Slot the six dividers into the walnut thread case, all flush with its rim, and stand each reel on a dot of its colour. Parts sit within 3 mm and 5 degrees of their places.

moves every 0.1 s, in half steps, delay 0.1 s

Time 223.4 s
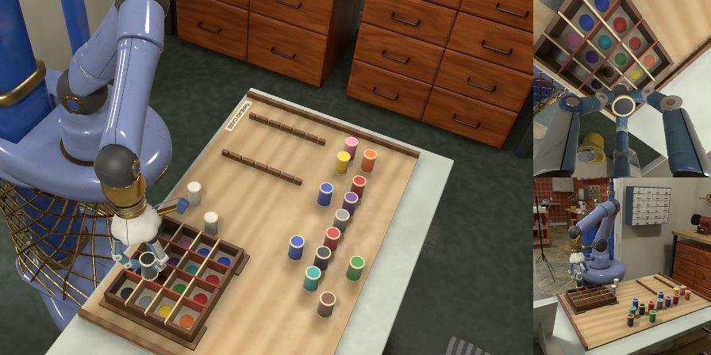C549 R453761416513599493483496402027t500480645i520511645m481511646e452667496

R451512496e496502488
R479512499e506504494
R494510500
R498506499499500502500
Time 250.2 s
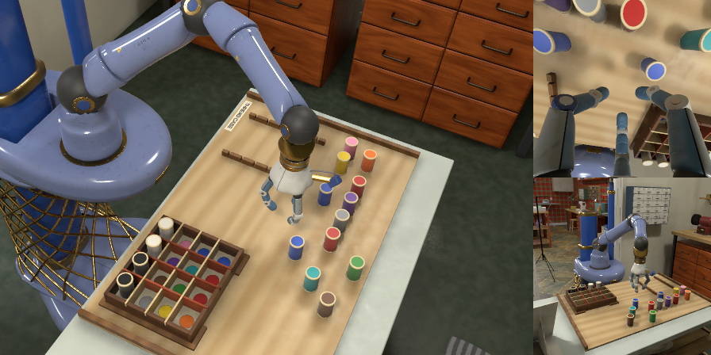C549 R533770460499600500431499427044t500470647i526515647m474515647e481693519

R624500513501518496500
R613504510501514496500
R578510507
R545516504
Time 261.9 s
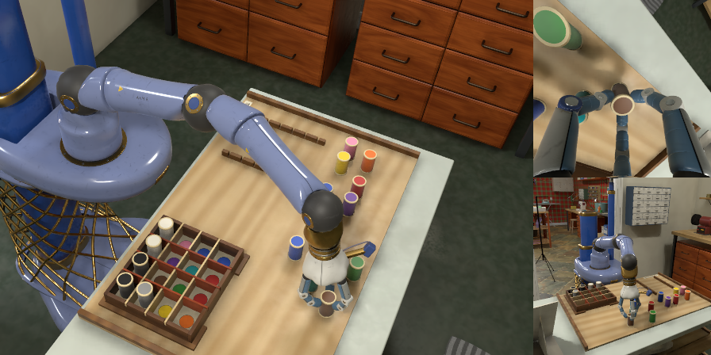C549 R546779408516598488474492404027t500478645i519511645m482511645e482714476

R491416501
R456424507e491440535
R416444512502498501500e488410570
R388466520501496503500
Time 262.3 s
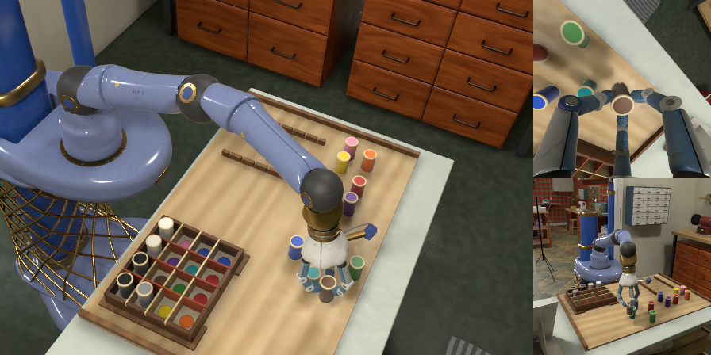C549 R542765409516598488474492404027t500478645i519511645m482511645e479706478

R375486520503496505500
R369498520504496506500
R365500521504496508500
R365502521504496508500e454444531
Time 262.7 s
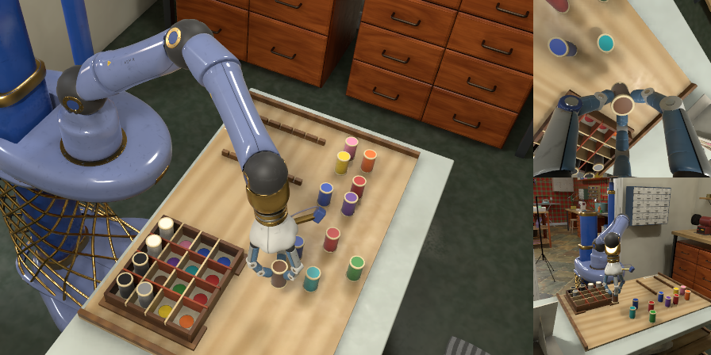C549 R512760414516598490478494403027t500478645i519511645m482510645e469681494

R367502521504496508500
R367500521504496508500
R365498521504494508500
R370502518
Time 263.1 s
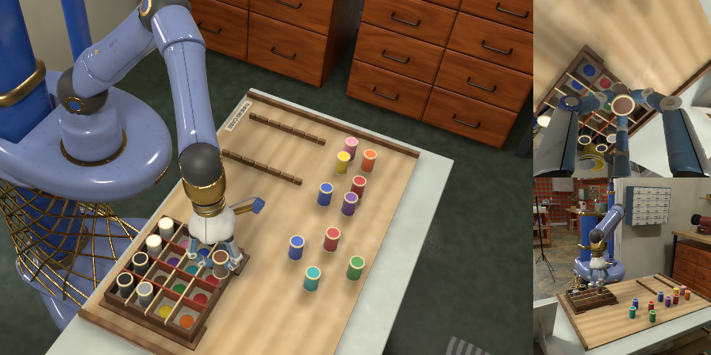C549 R487760418513599492480495402027t500478645i519511645m482510645e460672498

R382506514503498505500e456470505
R413510509503498505500e474484502
R449514508
R475514505
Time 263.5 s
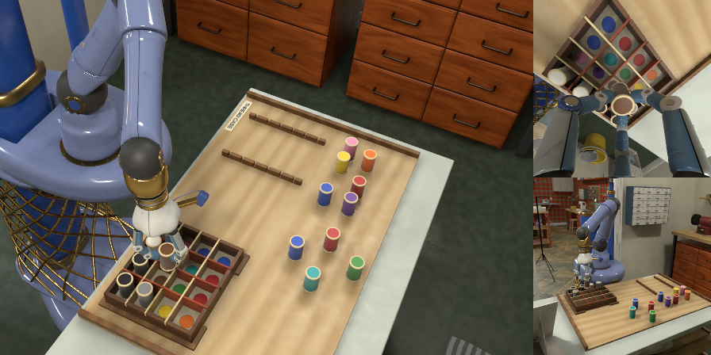C549 R462762422511599494483496401027t500478645i519511645m482510645e448665499

R491510503
R497506501
R500502500499500502500
hold
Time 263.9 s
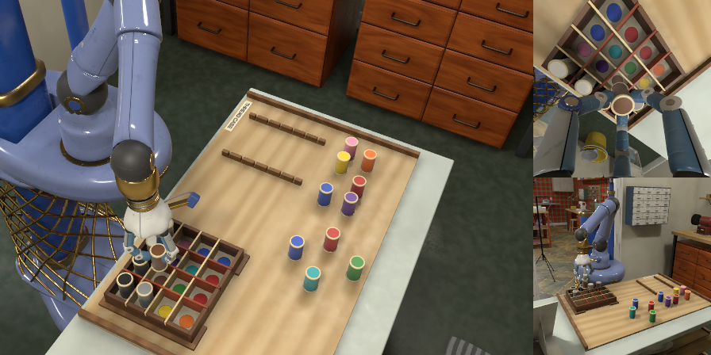C549 R459764423510599494483496401027t500478645i519511645m482510645e448665499

hold
R497514501500496500500
R497528503499494497500
R499542502499494497500i477484486
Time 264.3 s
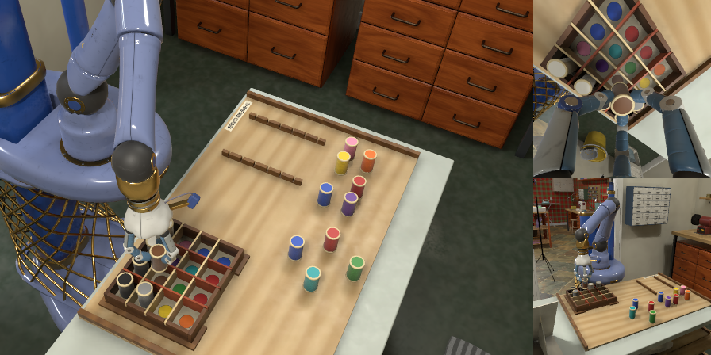C549 R459765423510599494485496401027t500478645i519511645m482510645e449665499

R500550500499494497500
R500546500
R497538501
R499526502
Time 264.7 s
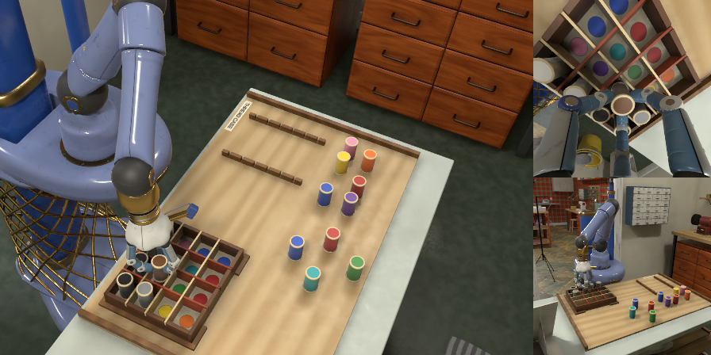C549 R459776423511599494488496401027t500478645i519511645m482510645e452668494

R500518500t500515493i481488490m519490490
R498510499t500505498i493496497m507496497
R498504499t500499500i501500500m499500500
Rt500499500i501500500
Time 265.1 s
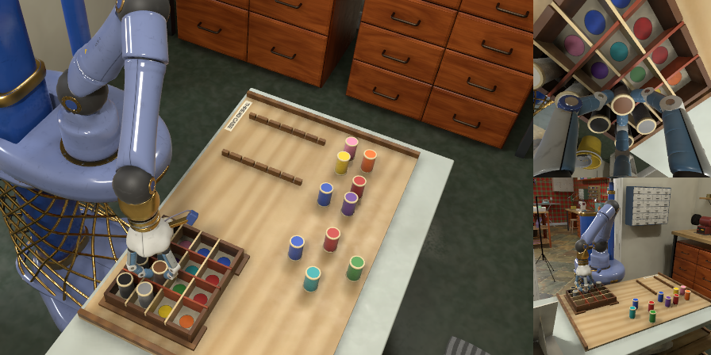C549 R459780423512599494488495401028t500477646i520511646m482511646e452669493

Rt500499500i501501500m499501500
Rt500498500i501501500m498501500
Rt500496500i503502500m497502500
hold
Rm496502500
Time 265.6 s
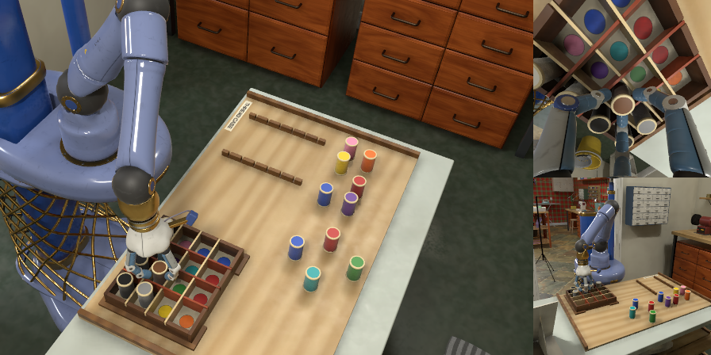C549 R459780423512599494488495401036t500473646i523513646m479513646e452669493

Rt500499500i502501500
Rt500499501m497501501
R502496501t500498501m498501501
R502490501
R502482501
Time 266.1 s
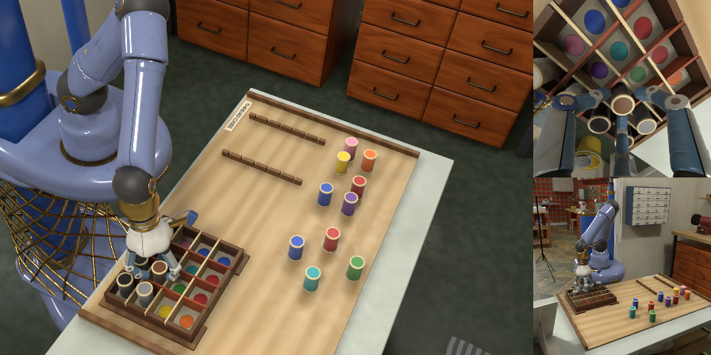C549 R459779423512599494488495401042t500471647i526514646m475514646e452669493

R500468500
R506460502
R538462519502498501500
R575470540501496503500e513498544
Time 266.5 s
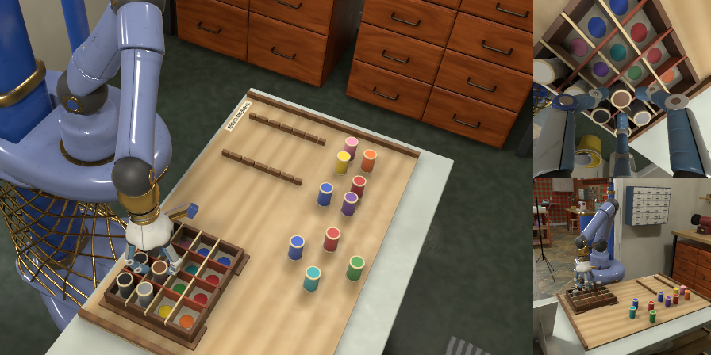C549 R460773423512599494488495401043t500470647i526514646m475515647e450666496

R597484551501494503500e526506549
R606494556501492503500
R608498555501490503500
R608498555503488503500
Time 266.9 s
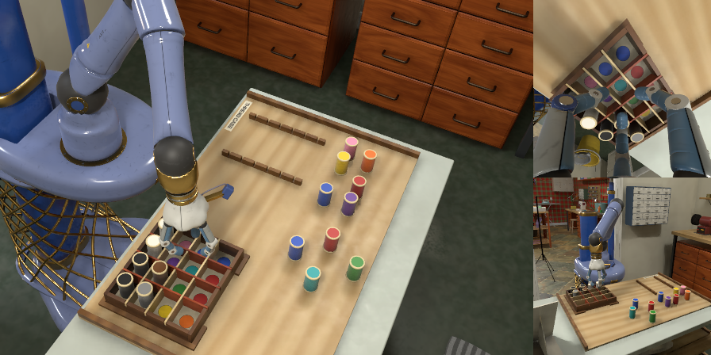C549 R479769433510599495492496400043t500470647i526514646m475515647e454667505

R605502553503488503500
R603504553503488503500
R605502553501486503500e544534525
R607502552501486503500
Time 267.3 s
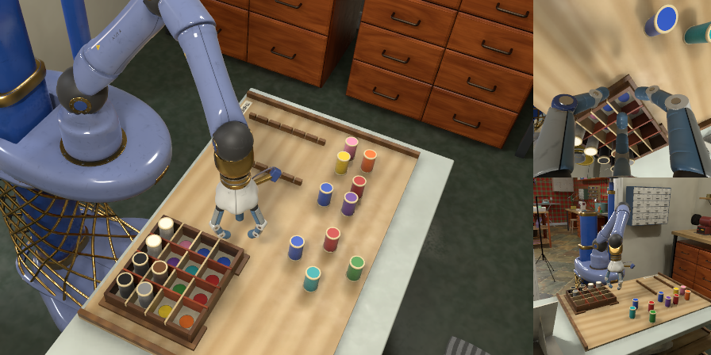C549 R503769445507600498502497400043t500470647i526514646m475515647e463673511

R608500555503486503500
R604500555503486503500
R604498555501486503500
R606498554501488503500
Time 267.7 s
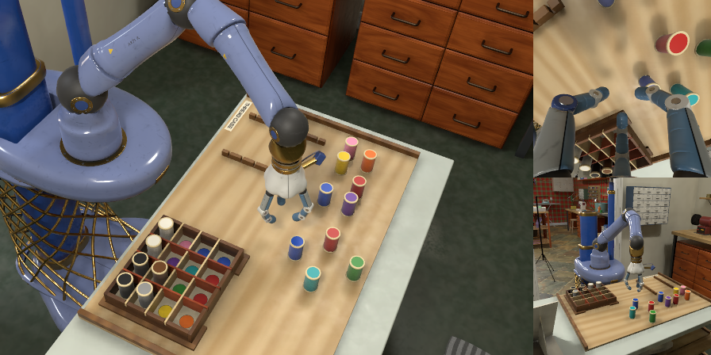C549 R529769458503600500514499401043t500470647i526514646m475515647e475685515

R607498552501490503500
R604500549502490501500
R599504545500492500500
R592508541500494500500
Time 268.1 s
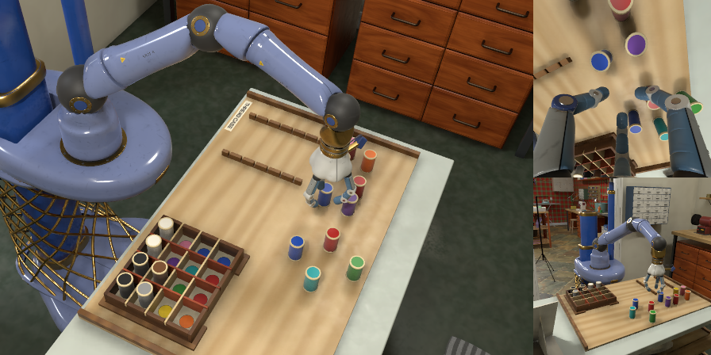C549 R550769469500600500521500402043t500470647i526514646m475515647e483695513

R564514529
R535518516
R513512506
R504510499
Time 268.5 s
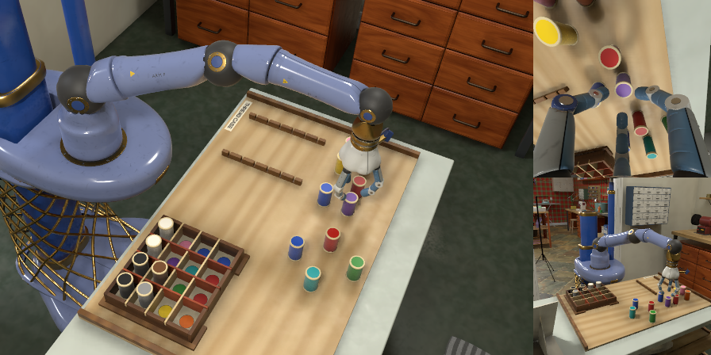C549 R564772476499600500523500403043t500470647i526514646m475515647e489711506

R501504498
R498502499
hold
hold
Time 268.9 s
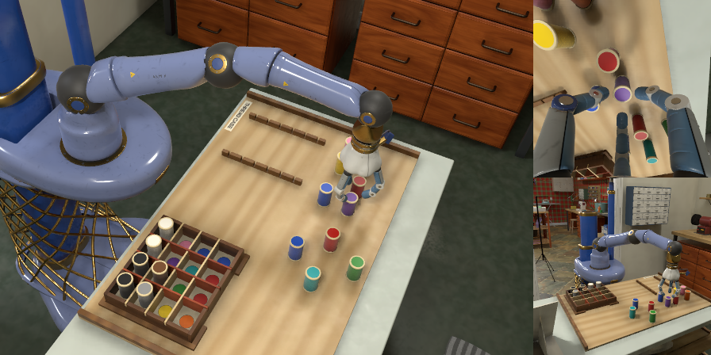C549 R564773476500600500523500403043t500470647i526514646m475515647e489711506

hold
R500512500
R500524500
R500528500
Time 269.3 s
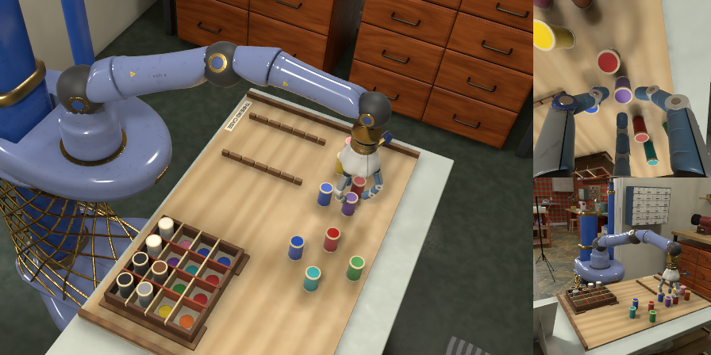C549 R564775476500600500523500403043t500470647i526514646m475515647e489711507

R500524500t500503500i498499501m503498500
R502516501t500505500i496498501m505497500
R500510500t500505500i496498500
R500506500t500505500i495497500m505497500
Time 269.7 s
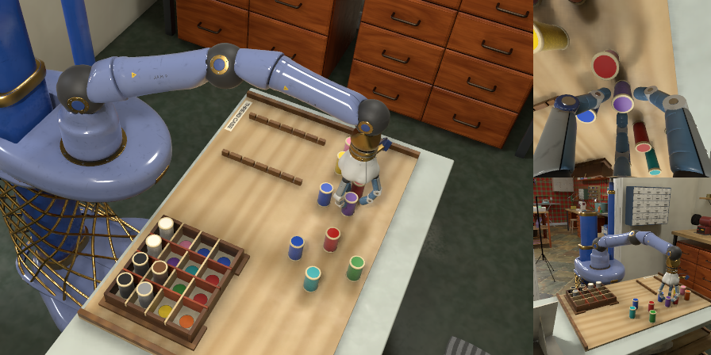C549 R565780476500600500523500403036t500474647i523513647m478513647e490712507

Rt500503499i495498498m504498498
Rt500511496i486492494m514492494
Rt500516492i479488488m521488488
Rt500517492i478488488m521488488
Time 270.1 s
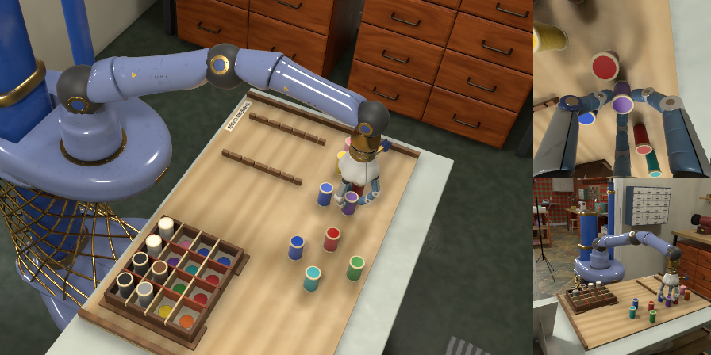C549 R565780476500600500523500403028t500478646i520511646m481511646e490713507

Rt500516493i479489489
Ri479488488m521488488
Rt500516493
R498496499
R498484499
R500466500
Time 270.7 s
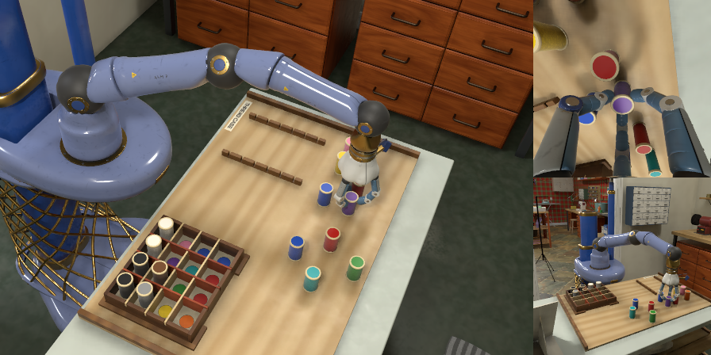C549 R564780476500600500523500403027t500479646i520511646m481511646e490712507

R502438501
R496416499
R463422484500502500500e480446517
R427442467500504500500
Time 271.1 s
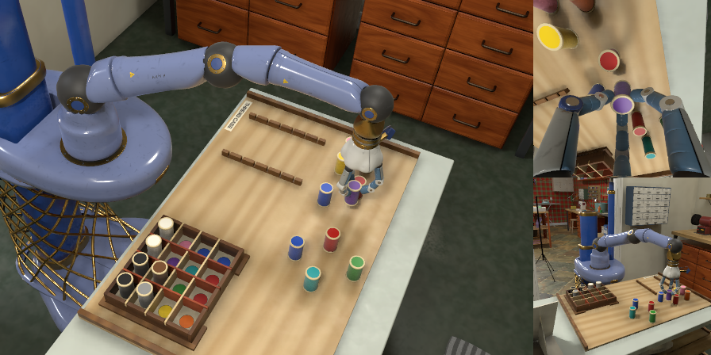C549 R563765475500600500523500403027t500479646i520511646m481511646e487705507

R401464461502506501500
R388484457501508503500
R382494455499512502500t500515493i479489489m520489489
R380498454499514502500
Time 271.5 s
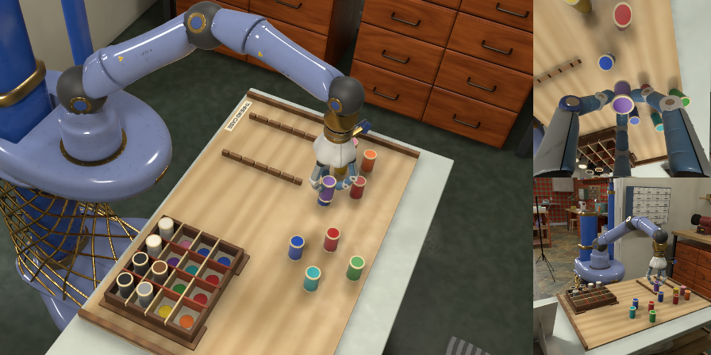C549 R545759468501600501519501402027t500479646i520511646m481510646e478689514

R380500450499514502500e450446511
R384500449499514502500
R385500452499514504500
R384502449499516504500
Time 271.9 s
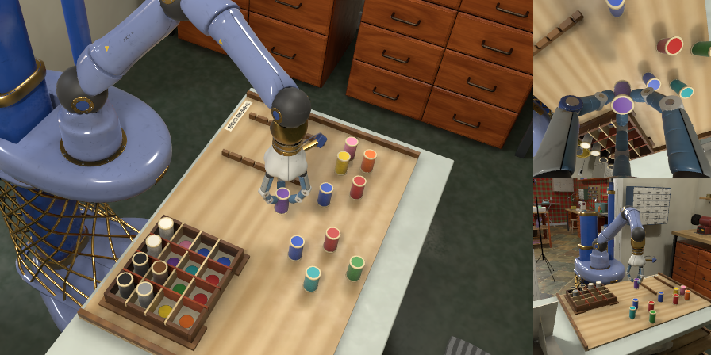C549 R519759458501600501508501400027t500479646i520511646m481510646e466676517

R385504452499516502500
R387502454499514502500
R385500452499514504500e465476484
R388500450499512502500e468482481
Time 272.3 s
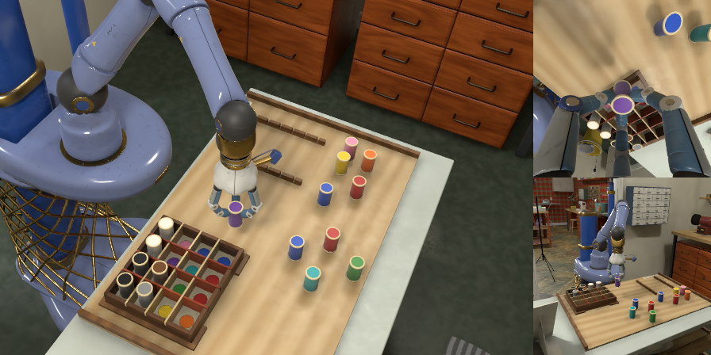C549 R494759448501600501497501400027t500479646i520511646m481510646e456668513

R387504452499510502500
R394506457499508502500
R424510469
R458514480
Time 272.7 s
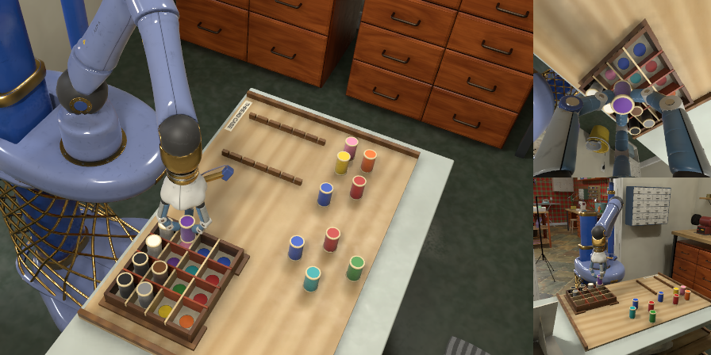C549 R470760438501600501489501401027t500479646i520511646m481510646e448664509

R484512491
R495510496
R501506498
hold
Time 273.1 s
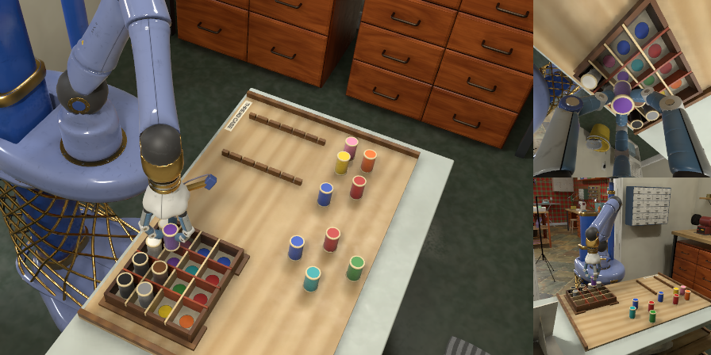C549 R464763435500600501489501401027t500479646i520511646m481510646e448664506

hold
hold
R501514498
R499530497
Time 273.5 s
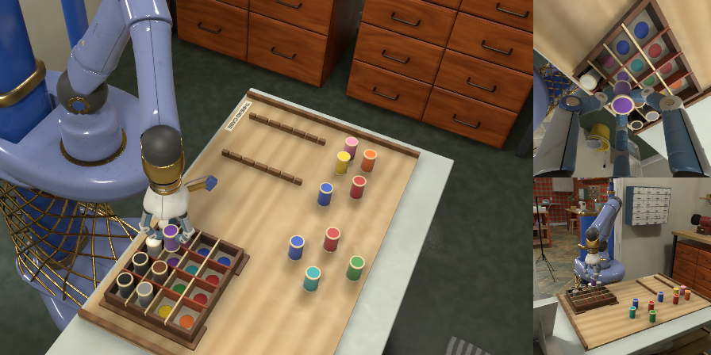C549 R465764435500600500489500401027t500479646i520511646m481510646e449664506

R501542498
R501550498497500501500
R500548500
R499538502500500500500
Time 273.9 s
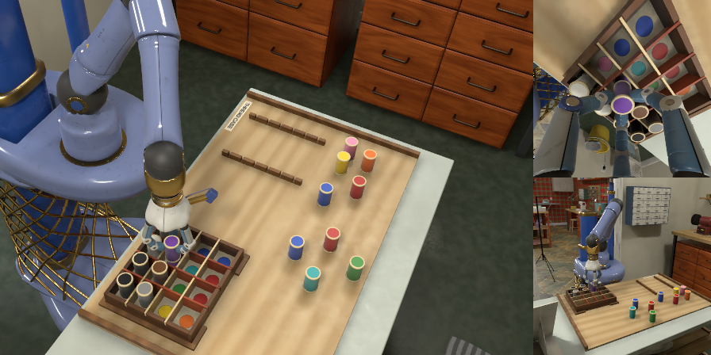C549 R465775435499600500489500401027t500479646i520511646m481510646e454668502

R499526502i478490489m521490489
R500518500t500511495i483492492m516493492
R500510500t500504499i494497498m506497498
R500506500t500499500i501500500m499500500
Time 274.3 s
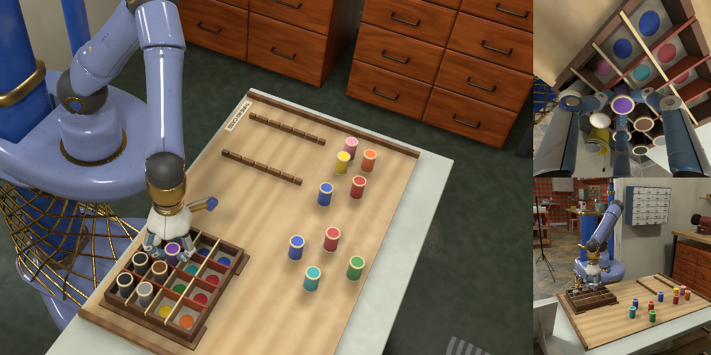C549 R465779435500600500489500401028t500478646i520511646m481510646e456669501

R500504500t500499500
Rt500498500i501501500m499501500
Rt500498500i502501500m498501500
Rt500495500i504503500m495503500
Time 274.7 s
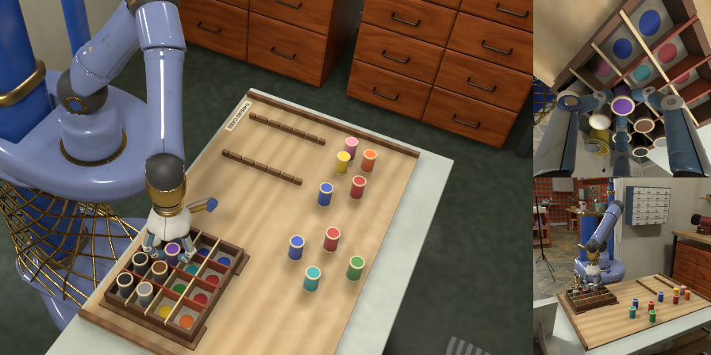C549 R465780435500600500489500401032t500476646i522512646m479511646e456669501

Rt500495500m495503500
Rm497503500
R500498500
R501490498
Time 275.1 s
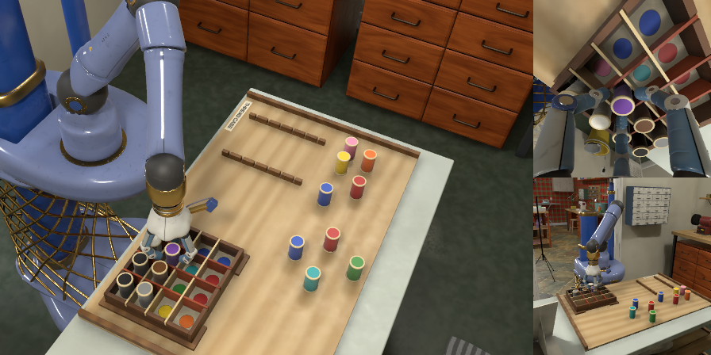C549 R465780435500600500489500401042t500471646i525514646m475514646e456669501

R501480498
R501470498t500499500e494492513
R507464504
R536464525
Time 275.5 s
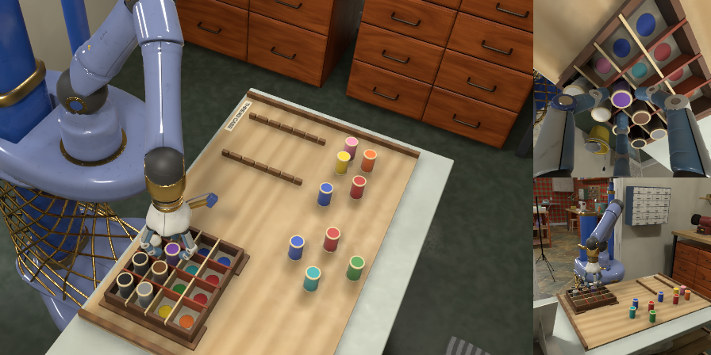C549 R465773435500600500489500401043t500470646i526515646m475515646e454667503

R564470548500498500500
R586482566500494500500
R593496575500492500500
R597500576502490501500e520514547
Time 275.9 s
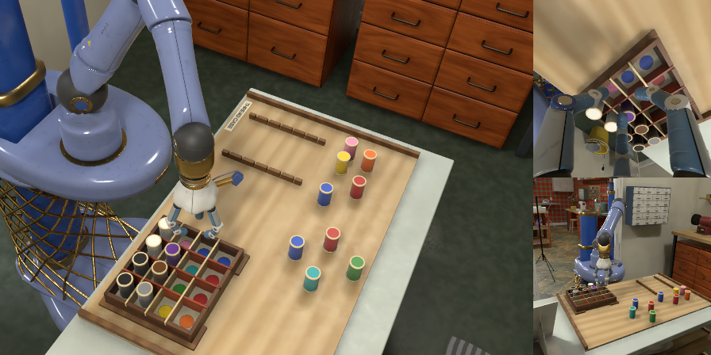C549 R480769446500600499492499400043t500470646i526515646m475515646e453666511

R597500576503488499500e524518544
R598502574501488498500
R600504575501488498500
R599504577501486498500
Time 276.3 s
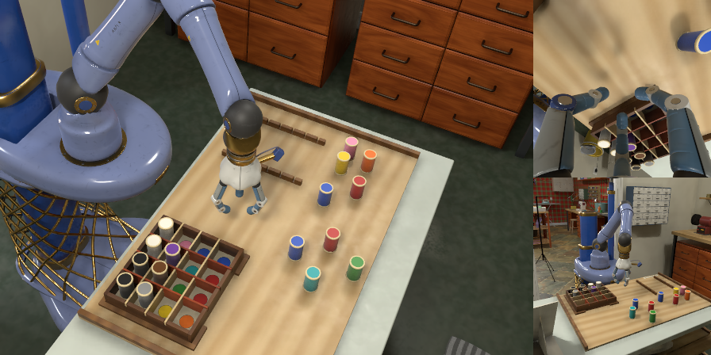C549 R505770464499600500501500400043t500470646i526515646m475515646e460671522

R602502580503486499500
R603500578503486499500
R602498574501486498500
R600498573501486498500e541544524
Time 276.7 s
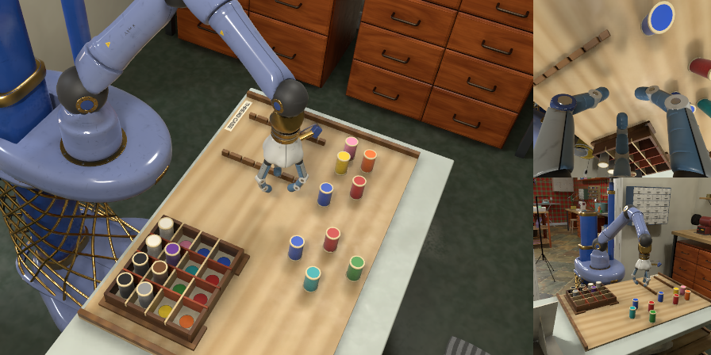C549 R525770479499600500511500401043t500470646i526515646m475515646e465677527

R598500572501488498500e542550520
R600500575501490498500e543554510
R598498572501490498500e544558502
R595502569503492499500e547566492
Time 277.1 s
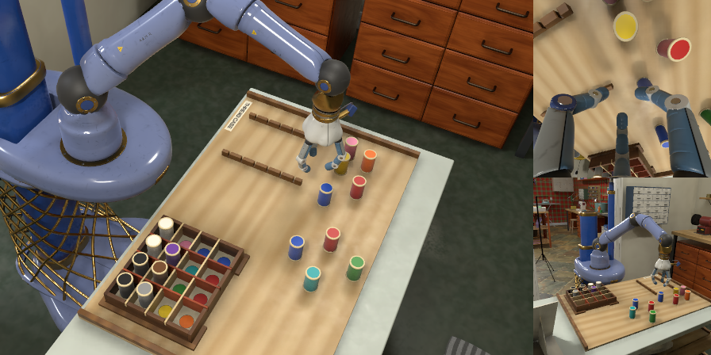C549 R549769498499600499521500402043t500470646i526515646m475515646e477691531

R589506563503494497500
R562512543
R532514523
R514512509
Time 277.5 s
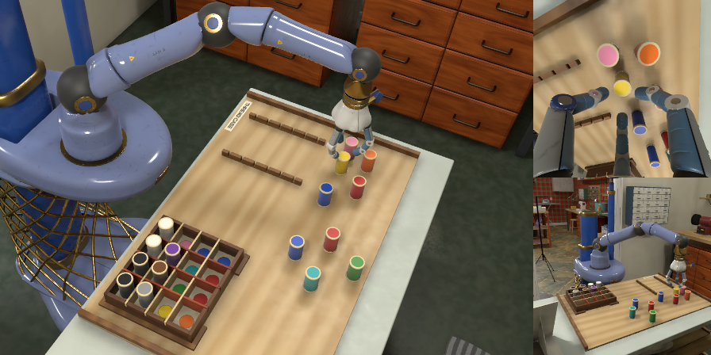C549 R563772508499600500523501403043t500470646i526515646m475515646e485703528

R504510501501500498500
hold
hold
R501500498
hold
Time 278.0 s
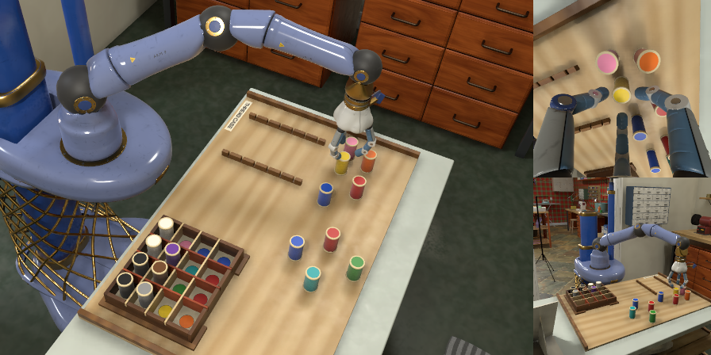C549 R564773508500600501523501403043t500470646i526515646m475515646e485704528

hold
hold
R498512499
R496524499
R496528499
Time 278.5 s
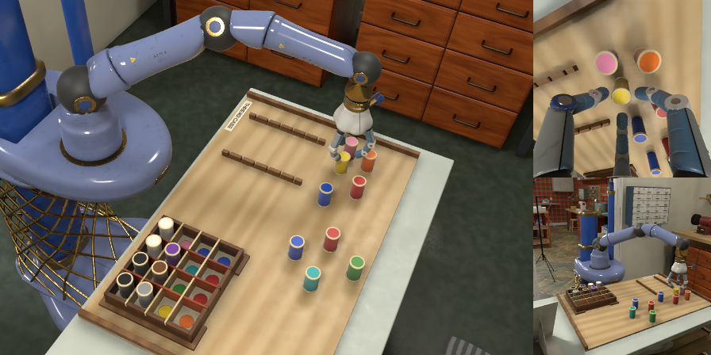C549 R563776508500600501523501403043t500470646i526515646m475515646e485704529

R498524499t500501500i498499500m501499500
R500518500t500507500i496498500m503498500
R499512502t500509500
Rt500504500i496498500m503498500
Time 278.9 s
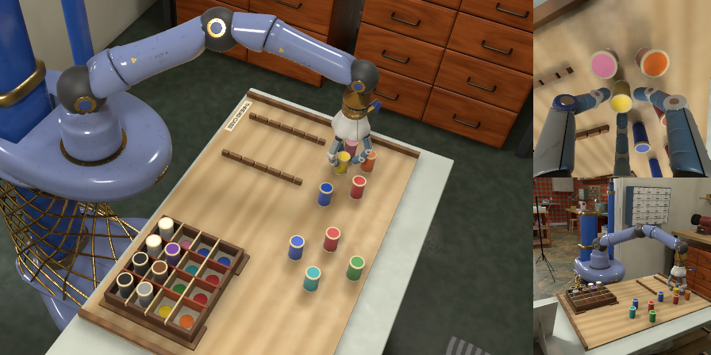C549 R563780508500600501523501403037t500474646i523513646m476514646e486705529

Rt500503500i496498500m503498500
Rm503498500
Ri501500500m504498500
Rt500508497i489493495m511494495
Rt500517492i477487487m521488488
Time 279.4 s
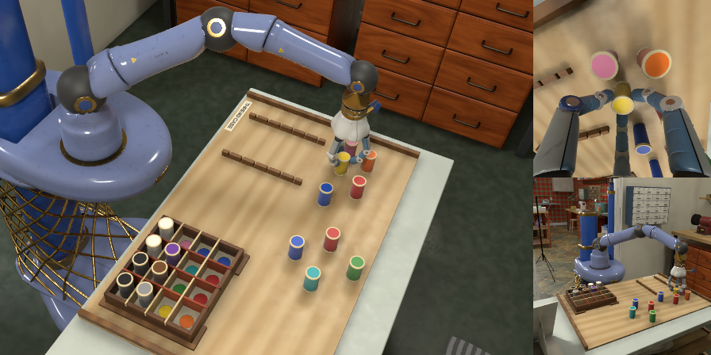C549 R563780508500600501523501403031t500478646i521512647m479512647e486705530

Rt500515493i479489489m519489490
Rt500512494i483491491m515491492
R500498500t500511495i483492492m514492493
R500486500
